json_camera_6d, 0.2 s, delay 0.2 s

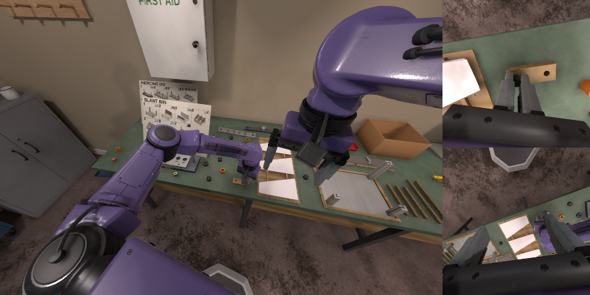R 152 47 320, 0 69 72, -92 -28 27, 94. L 125 165 747, 0 69 72, -85 -38 36, 12. Base. Head 23 46. Camera 684, 0 -69 -72
{"right": {"position": [0.152, 0.047, 0.320], "rotation": [-0.387, 0.664, -0.640, -0.922, -0.279, 0.269], "gripper": 0.094}, "left": {"position": [0.125, 0.165, 0.747], "rotation": [-0.521, 0.618, -0.589, -0.854, -0.376, 0.361], "gripper": 0.012}, "base": [0.000, 0.000, 0.000], "head": [0.398, 0.804]}

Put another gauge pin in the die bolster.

{"right": {"position": [0.152, 0.047, 0.320], "rotation": [-0.387, 0.664, -0.640, -0.922, -0.278, 0.269], "gripper": 0.094}, "left": {"position": [0.124, 0.135, 0.697], "rotation": [-0.527, 0.612, -0.590, -0.850, -0.376, 0.368], "gripper": 0.000}, "base": [0.000, 0.000, 0.000], "head": [0.398, 0.804]}
